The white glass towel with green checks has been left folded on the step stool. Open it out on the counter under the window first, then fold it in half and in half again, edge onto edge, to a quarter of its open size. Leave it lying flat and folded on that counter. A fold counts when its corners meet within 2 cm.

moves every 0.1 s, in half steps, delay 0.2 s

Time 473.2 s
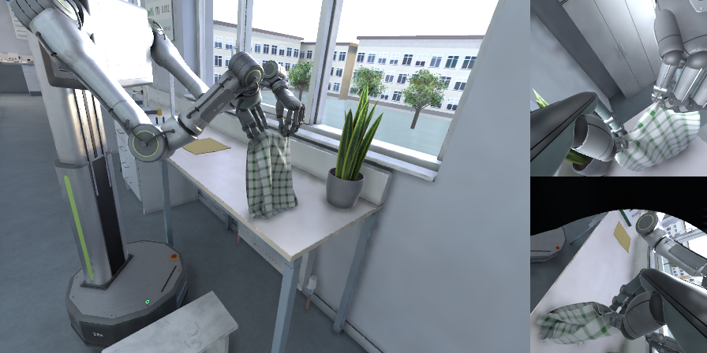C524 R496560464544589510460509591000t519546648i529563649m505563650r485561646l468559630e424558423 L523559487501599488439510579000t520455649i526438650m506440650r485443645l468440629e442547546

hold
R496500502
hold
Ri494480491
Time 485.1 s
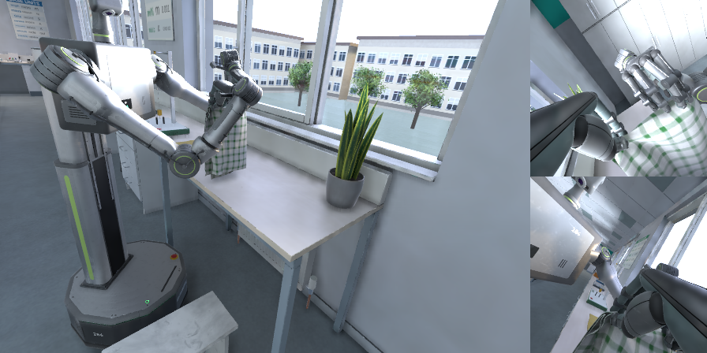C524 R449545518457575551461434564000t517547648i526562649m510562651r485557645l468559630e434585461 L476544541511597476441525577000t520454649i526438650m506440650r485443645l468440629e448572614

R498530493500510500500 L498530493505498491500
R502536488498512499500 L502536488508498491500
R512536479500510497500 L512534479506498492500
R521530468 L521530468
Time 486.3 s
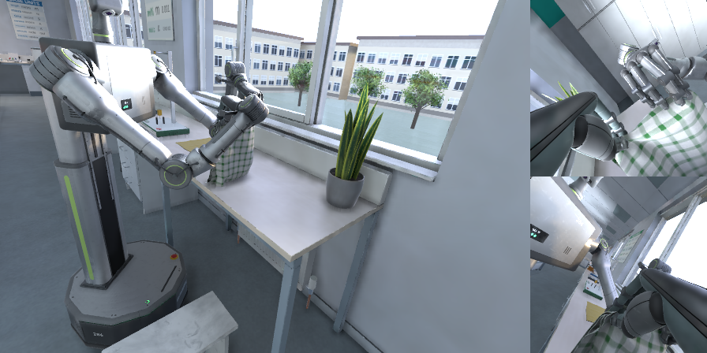C524 R461557505463575555467434568000t517547648i526562649m510562651r485557645l468559630e433589446 L488557528516597481441525577000t520454649i526438650m506440650r485443645l468440629e445586587

R541518448497506497500 L542520449
R538524451494508495500 L541524451503500500500
R537528453494510492500 L540528452503500500500
R536528454492512491500 L538528454504500501500
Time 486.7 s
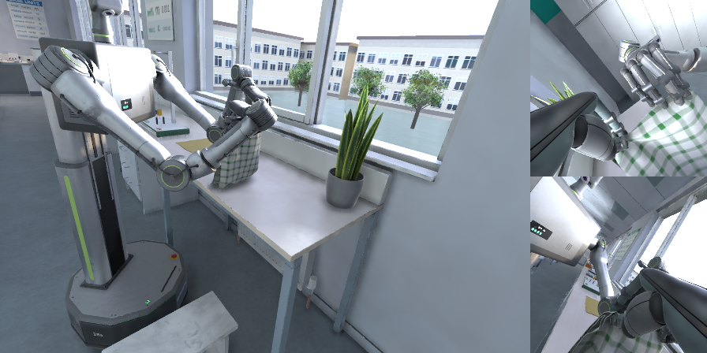C524 R469560495466576555468435569000t517547648i526562649m510562651r485557645l468559630e435586437 L496560519515597482441523578000t520455649i526438650m506440650r485443645l468440629e445587574

R531524460494510492500 L532524462
R521520468495508493500 L524518471
R511512483 L513510485
R502504494
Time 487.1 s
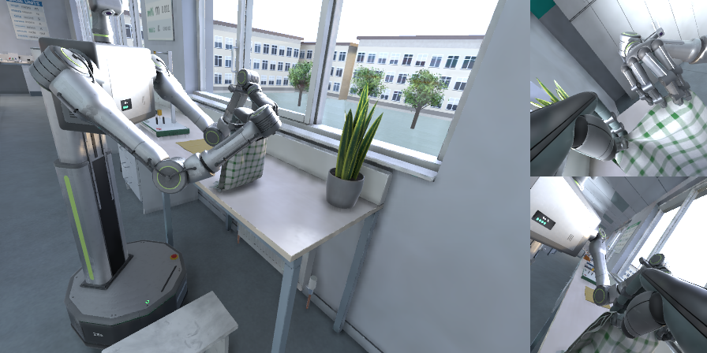C524 R476565488473579554470439573000t517547648i526562649m510562651r485558645l468559630e435584430 L503565511513598485441520578000t520455649i526438650m506440650r485443645l468440629e444587564

hold
hold
hold
R497498500 L499498502
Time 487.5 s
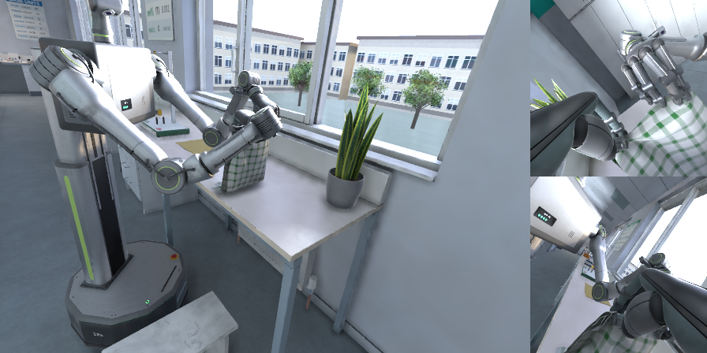C524 R478567486475580554470440574000t517547648i526562649m510562651r485558645l468559630e435584428 L504566509514598485441521578000t520455649i526438650m506440650r485443645l468440629e443587562

hold
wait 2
R502506494498500499500 L504506495502500501500
R509516486498502496500 L510516488500500503500
R519530471496504492500 L522530474
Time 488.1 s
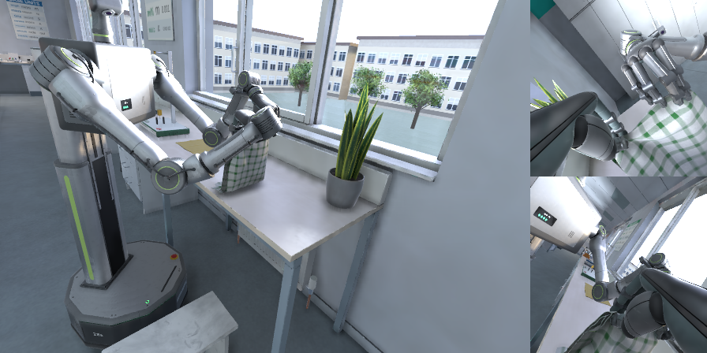C524 R478567486475580554470440574000t517547648i526562649m510562651r485558645l468559630e435584428 L504566509514598485441521578000t520455649i526438650m506440650r485443645l468440629e443587562

R526542462496506486500 L531542463500500503500
R532550456494506485500 L536550457500500503500
R534554453496506483500 L537554455500500503500
R534554453494506485500 L537554455500500503500
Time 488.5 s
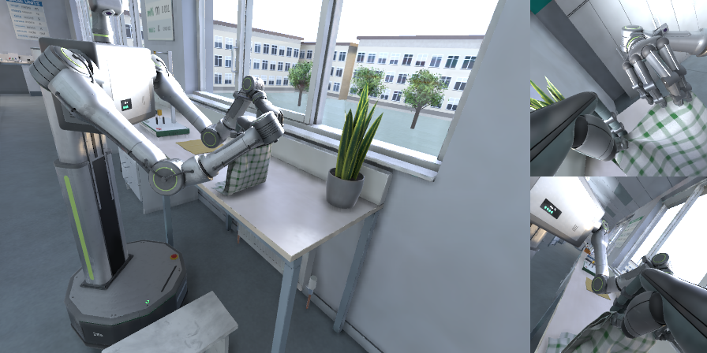C524 R482573481480582553468443576000t517547648i526562649m510562651r485558645l468559630e434584425 L509572504512598485441519578000t520455649i526438650m506440650r485443645l468440629e442588559

R533554454493506484500 L537554455500500503500
R533554454490506484500 L536556457499500502500
R533556457490504484500 L536556457497500500500
R532556459487502484500 L535558459497500500500
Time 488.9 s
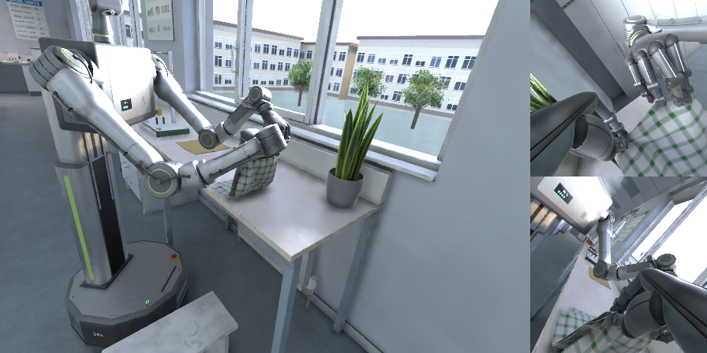C524 R489583473489585551466448579000t517547648i526562649m510562651r485558645l468559630e433584420 L516582496508599485440517579000t520455649i526438650m506440650r485443645l468440629e440588553

R532556459484502484500 L535558459497500500500
R532556459484502484500 L533558460496500499500
R532556459483502486500 L533558460496500499500
R531554460482500487500 L534556463496502499500
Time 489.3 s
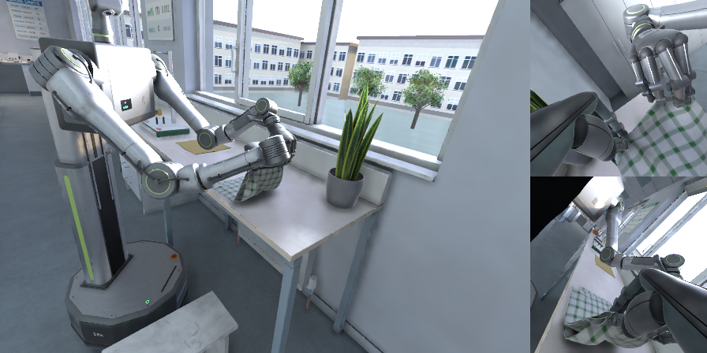C524 R496593465498589545463457582000t517547648i526562649m510562651r485558645l468559630e433583418 L522593488507599484440517579000t520455649i526438650m506440650r485443645l468440629e440587549

R529554465481498489500 L534556463494502498500
R528552466478494492500 L529554465495504496500
R528552469477492494500 L527554468495504493500
R527550471475492495500 L527550468495504493500
